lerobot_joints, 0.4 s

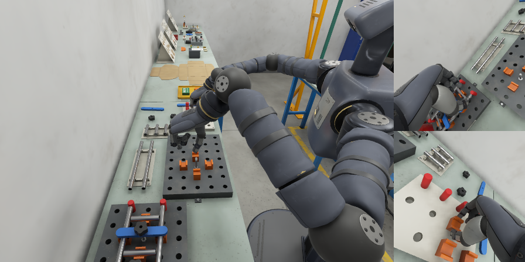R joints 81 49 -91 83 73 -46 20, 657 -253 908, 0 0 -100, 94 35 0, 14, tips 16 26 124, 15 67 125, 7 44 73, -10 40 65, -21 39 58. L joints 85 73 -57 114 77 -88 38, 502 345 1136, 0 0 -100, -100 0 0, 17, tips 15 -25 125, 15 -69 125, 7 -43 75, -10 -40 66, -22 -39 60. Torso joints 688. Base. Camera 345 775 1504, 24 -79 -57, -95 -30 1
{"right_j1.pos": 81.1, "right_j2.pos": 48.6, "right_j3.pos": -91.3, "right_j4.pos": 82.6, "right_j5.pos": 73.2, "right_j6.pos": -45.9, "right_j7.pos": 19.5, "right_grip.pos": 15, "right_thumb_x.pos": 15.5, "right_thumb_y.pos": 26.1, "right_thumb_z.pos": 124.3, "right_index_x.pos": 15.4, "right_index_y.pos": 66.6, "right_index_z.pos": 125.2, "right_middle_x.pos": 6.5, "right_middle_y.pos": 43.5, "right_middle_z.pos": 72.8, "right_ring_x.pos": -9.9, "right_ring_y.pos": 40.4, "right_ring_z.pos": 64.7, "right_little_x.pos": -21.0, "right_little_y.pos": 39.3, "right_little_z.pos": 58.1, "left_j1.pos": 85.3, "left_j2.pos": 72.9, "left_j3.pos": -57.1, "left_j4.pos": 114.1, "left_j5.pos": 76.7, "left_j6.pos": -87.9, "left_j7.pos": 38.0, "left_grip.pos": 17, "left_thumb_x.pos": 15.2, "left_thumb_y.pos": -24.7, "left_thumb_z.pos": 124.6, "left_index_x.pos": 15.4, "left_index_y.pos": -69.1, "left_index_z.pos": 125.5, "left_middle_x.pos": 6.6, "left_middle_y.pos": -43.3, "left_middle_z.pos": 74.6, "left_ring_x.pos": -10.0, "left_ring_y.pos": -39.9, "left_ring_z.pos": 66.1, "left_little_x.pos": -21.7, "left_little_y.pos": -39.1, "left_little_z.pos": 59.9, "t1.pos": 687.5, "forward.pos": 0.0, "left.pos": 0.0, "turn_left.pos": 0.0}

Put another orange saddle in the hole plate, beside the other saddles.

{"right_j1.pos": 85.3, "right_j2.pos": 49.4, "right_j3.pos": -90.5, "right_j4.pos": 85.3, "right_j5.pos": 74.9, "right_j6.pos": -50.4, "right_j7.pos": 20.4, "right_grip.pos": 0, "right_thumb_x.pos": 16.5, "right_thumb_y.pos": 40.1, "right_thumb_z.pos": 120.3, "right_index_x.pos": 17.4, "right_index_y.pos": 52.6, "right_index_z.pos": 121.2, "right_middle_x.pos": 6.6, "right_middle_y.pos": 43.5, "right_middle_z.pos": 68.9, "right_ring_x.pos": -9.9, "right_ring_y.pos": 40.3, "right_ring_z.pos": 60.7, "right_little_x.pos": -20.0, "right_little_y.pos": 39.3, "right_little_z.pos": 55.1, "left_j1.pos": 85.1, "left_j2.pos": 73.1, "left_j3.pos": -57.2, "left_j4.pos": 114.3, "left_j5.pos": 76.6, "left_j6.pos": -87.5, "left_j7.pos": 38.0, "left_grip.pos": 17, "left_thumb_x.pos": 15.2, "left_thumb_y.pos": -24.3, "left_thumb_z.pos": 124.9, "left_index_x.pos": 15.4, "left_index_y.pos": -69.5, "left_index_z.pos": 125.8, "left_middle_x.pos": 6.6, "left_middle_y.pos": -43.3, "left_middle_z.pos": 74.7, "left_ring_x.pos": -10.1, "left_ring_y.pos": -40.0, "left_ring_z.pos": 66.9, "left_little_x.pos": -21.3, "left_little_y.pos": -39.1, "left_little_z.pos": 60.2, "t1.pos": 689.5, "forward.pos": 0.0, "left.pos": 0.0, "turn_left.pos": 0.0}
